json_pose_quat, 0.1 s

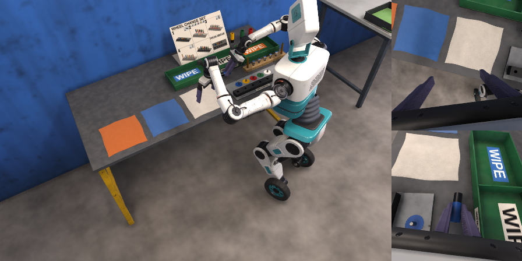R 549 38 866, 28 49 -82, 87 -49 1, 24. L 414 410 1019, 21 0 -98, 0 -100 0, 128. Base. Camera -493 1416 2264, 47 -46 -76, -76 -64 -8
{"right": {"position": [0.549, 0.038, 0.866], "rotation": [0.148, -0.824, -0.483, -0.259], "gripper": 0.024}, "left": {"position": [0.414, 0.410, 1.019], "rotation": [0.001, 0.995, 0.001, 0.104], "gripper": 0.128}, "base": [0.000, 0.000, 0.000]}

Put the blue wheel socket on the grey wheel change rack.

{"right": {"position": [0.546, 0.038, 0.898], "rotation": [0.146, -0.817, -0.497, -0.254], "gripper": 0.000}}
